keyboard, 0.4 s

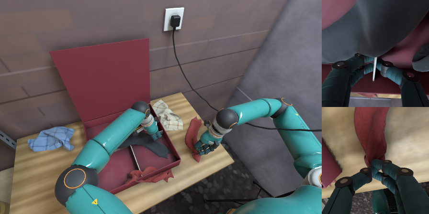R 237 655 316, -13 99 -6, 98 14 13, 0, tips 0 -3 144, 12 1 146, -12 0 145. L 32 679 408, 30 94 15, -44 0 90, 0, tips 0 6 143, 12 -7 145, -12 -8 145. Base. Camera 1447, 6 75 65, 100 -8 0

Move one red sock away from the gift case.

R> d6 f22 s21
